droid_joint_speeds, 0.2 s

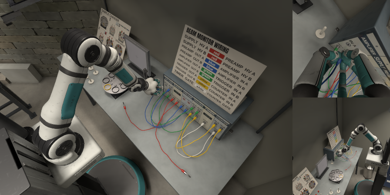R joints -10 39 120 24 -24 80, 662 66 164, 69 -5 -72, -10 -100 -3, 9, tips 0 -12 143, 8 -3 142, 6 8 142, -5 15 144, -12 -8 144. Torso joints 844. Base. Camera 186 -435 1064, 34 46 -82, 74 -67 -7

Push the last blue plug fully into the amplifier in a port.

[-0.02, 0.17, -0.30, 0.67, 0.14, -0.20, 1.00, 0.000, 0.000, 0.000, 0.000, 0.000, 0.000, 0.000, 0.000, 0.000, 0.000, 0.000, 0.000, 0.007, 0.005, -0.002, 0.000, 0.000, 0.000, 0.00]
